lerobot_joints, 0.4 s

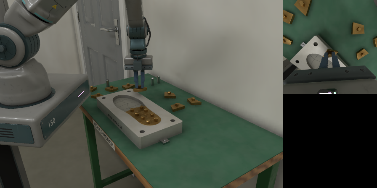R joints -13 46 45 120 -56 38 2, 342 326 867, 0 0 -100, 100 8 0, 12. Torso joints 560. Base. Camera 531 -580 1231, -18 90 -40, 98 18 -4
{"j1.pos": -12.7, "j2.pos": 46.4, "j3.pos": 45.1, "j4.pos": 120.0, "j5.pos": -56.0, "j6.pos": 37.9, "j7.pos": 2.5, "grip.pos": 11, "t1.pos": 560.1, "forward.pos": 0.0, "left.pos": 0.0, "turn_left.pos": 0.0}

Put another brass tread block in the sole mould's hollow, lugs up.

{"j1.pos": -19.9, "j2.pos": 40.1, "j3.pos": 36.6, "j4.pos": 126.0, "j5.pos": -50.2, "j6.pos": 29.4, "j7.pos": 39.6, "grip.pos": 0, "t1.pos": 561.2, "forward.pos": 0.0, "left.pos": 0.0, "turn_left.pos": 0.0}
